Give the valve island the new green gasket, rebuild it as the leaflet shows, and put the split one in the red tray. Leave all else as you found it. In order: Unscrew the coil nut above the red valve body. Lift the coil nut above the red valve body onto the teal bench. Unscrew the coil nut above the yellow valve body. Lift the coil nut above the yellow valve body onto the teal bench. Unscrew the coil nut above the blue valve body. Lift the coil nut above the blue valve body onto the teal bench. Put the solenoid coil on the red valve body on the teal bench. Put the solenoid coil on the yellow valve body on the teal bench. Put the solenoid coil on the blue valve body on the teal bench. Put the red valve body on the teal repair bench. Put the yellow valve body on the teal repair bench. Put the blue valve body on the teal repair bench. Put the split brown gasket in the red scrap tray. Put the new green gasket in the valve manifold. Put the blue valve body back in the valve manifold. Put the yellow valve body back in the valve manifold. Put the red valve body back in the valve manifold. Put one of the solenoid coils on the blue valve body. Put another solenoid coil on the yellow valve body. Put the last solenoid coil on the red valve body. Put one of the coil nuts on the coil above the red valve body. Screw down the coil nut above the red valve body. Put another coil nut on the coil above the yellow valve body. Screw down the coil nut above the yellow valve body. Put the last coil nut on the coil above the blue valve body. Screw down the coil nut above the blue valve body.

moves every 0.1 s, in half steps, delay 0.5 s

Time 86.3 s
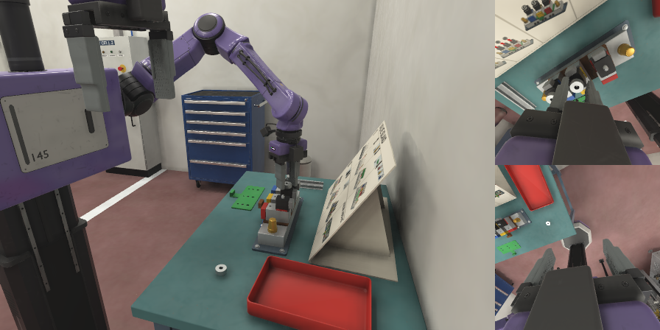C520 R464515345501600501452501412094e384473322 L525589443499600500404499471034e475489492

L499500502498636499500
L499502502498636499500
L500500500500636500500
L500500500500636500500e503534520
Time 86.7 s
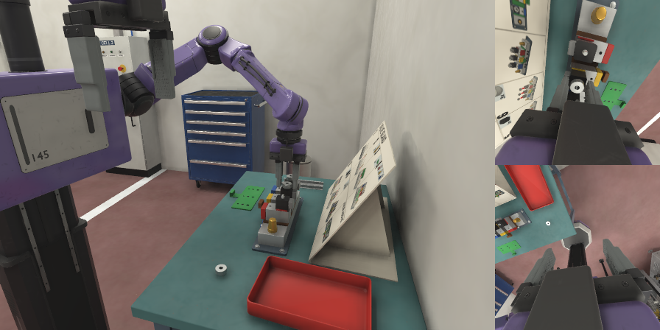C520 R464514345501600501452501412094e384473322 L526589443499600500408499538034e476494497

L501500498500636500500
L500500500500636500500
L500500500500636500500
L499500502498628499500
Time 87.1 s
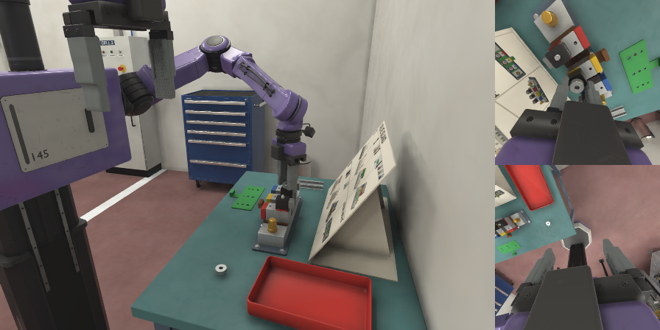C520 R464514345501600501452501412094e384473322 L526589444499600500461500592034e476501502

L500500500498592499500
L500500500500550500500
L500500500
hold
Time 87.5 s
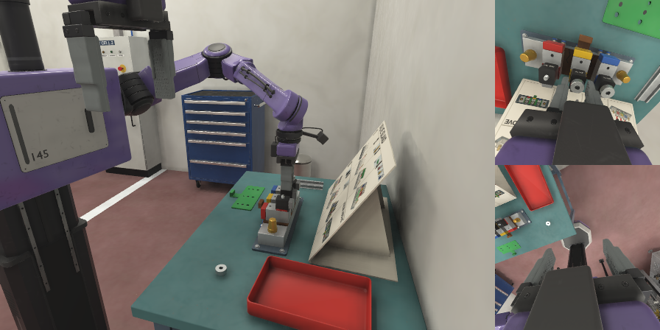C520 R464515345501600501452501412094e384473322 L526589443499600501537500593034e477506505

hold
hold
L498500499500500500493
hold
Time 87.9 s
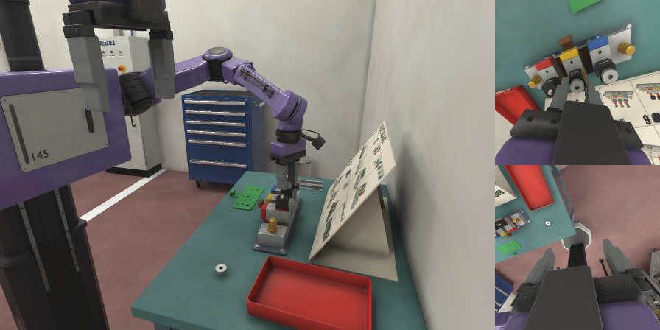C520 R464514345501600501452501412094e384473322 L526589443500600500577500564034e477508506

L500500500500500500493
hold
hold
hold
L500500500500500500493
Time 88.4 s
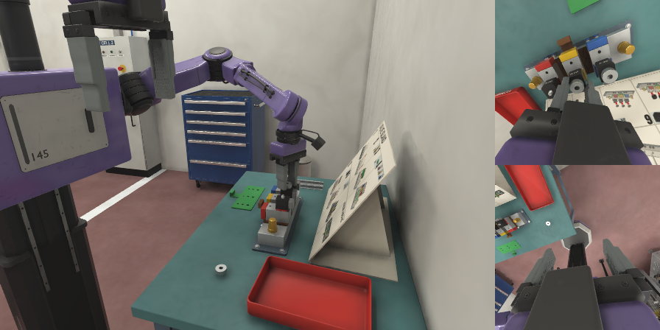C520 R464515345501600501452501412094e384473322 L526589443500600501578500563027e477509506

L500500500500500500504
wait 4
L500496500500486500500e498504503
L500496500500464500500
L500494500500428500500
L500494500498394499500
L500494500500372500500
L500494500500362500500e497474489
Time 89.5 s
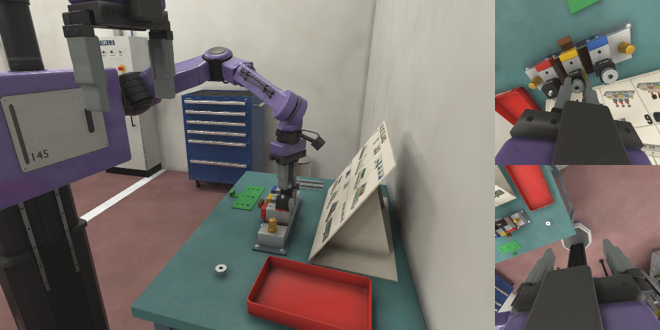C520 R464515345501600501452501412094e384473322 L526589443500600501578500563025e477509506

L500494500500358500500
L500494500500358500500
L498494499500358500500
L498494499501358498500e497462477
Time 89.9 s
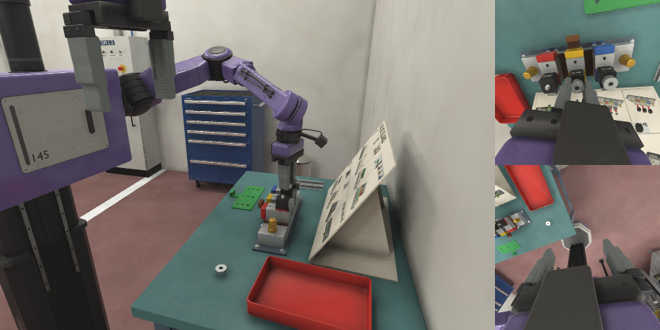C520 R464515345501600501452501412094e384473322 L526589443500600501553500585025e477507506

L498494499503358499500
L498494499502358501500
L498494499500358500500e495458465
L500494500500358500500
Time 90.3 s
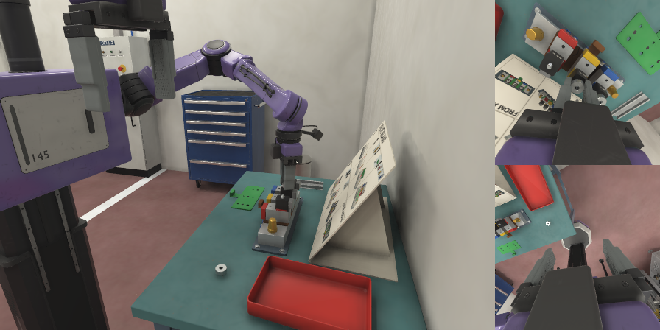C520 R464515345501600501452501412094e384473322 L526589443499600500475500597025e477503503

L500494500500358500500
L500494500500358500500e491458454
L498494499502358501500
L498494499502358501500
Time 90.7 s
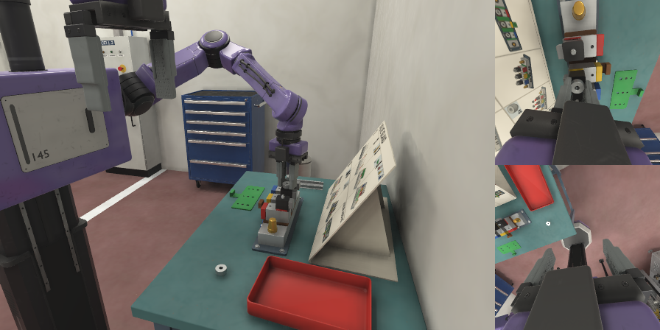C520 R464514345501600501452501412094e384473322 L526589443500600500413500549025e476496499

L498496499500360500500
L498496499500360500500e487464442
L498496499500358500500
L498496499500358500500
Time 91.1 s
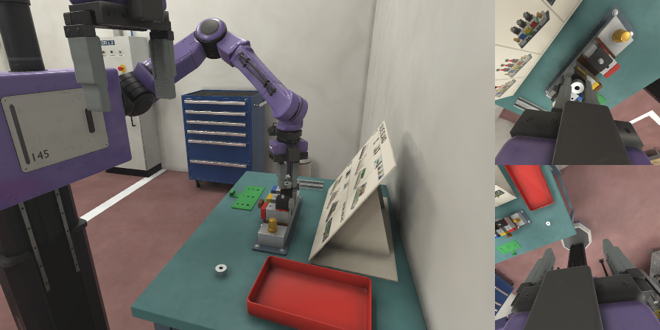C520 R464515345501600501452501412094e384473322 L526589443500600499405500469025e475489492

L498496499500358500500e483474436
L498496499502358501500
L498496499502358501500
L498496499500360500500
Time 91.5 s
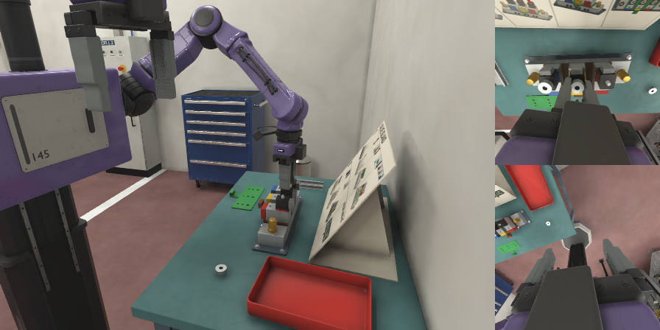C520 R464515345501600501452501412094e384473322 L525589443500600499466499406025e472481480

L498496499501360498500e483490436
L500496500503360499500
L500496500502358501500
L500496500500358500500
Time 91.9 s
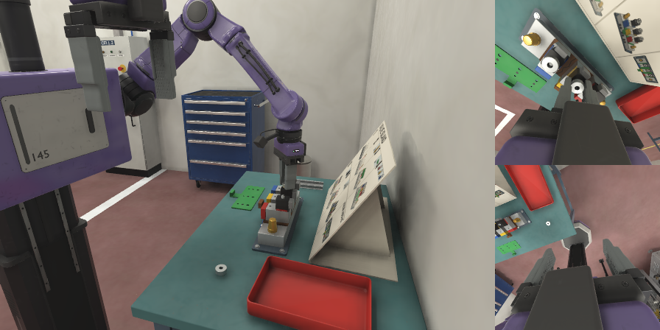C520 R464515345501600501452501412094e384473322 L526589443500600499536499407025e470478472

L500496500500358500500
L500496500503358499500
L500496500503360499500e486508444
L500496500503366499500
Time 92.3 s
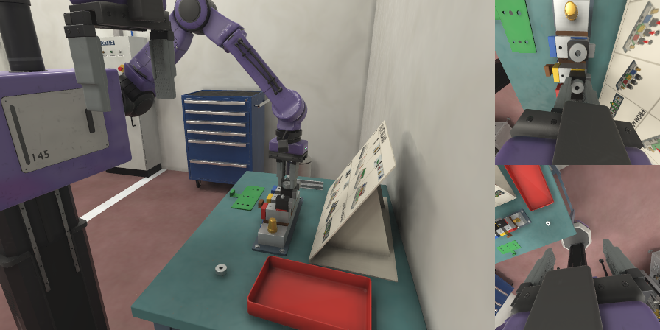C520 R464515345501600501452501412094e384473322 L526589443500600500593500462025e467476461

L501496498500404500500
hold
hold
hold
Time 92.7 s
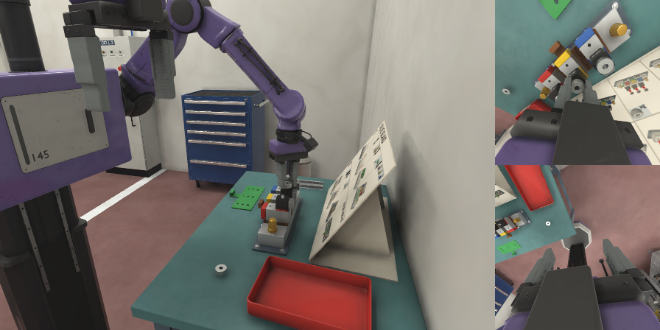C520 R464515345501600501452501412094e384473322 L526589443500600500591500542025e465477451

hold
L500496500501500498500
hold
hold
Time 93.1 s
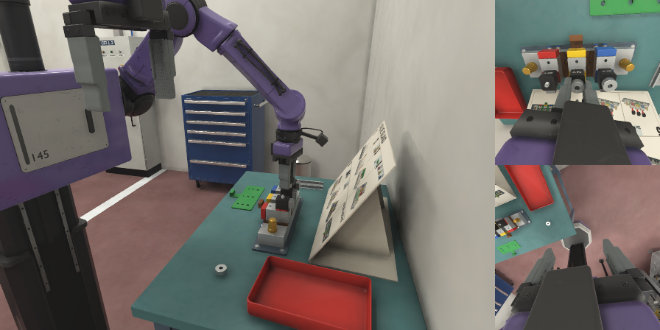C520 R464514345501600501452501412094e384473322 L526589443499600500551500586025e463478444

hold
L500498500
L500498500500500500515
L500498500500500500509
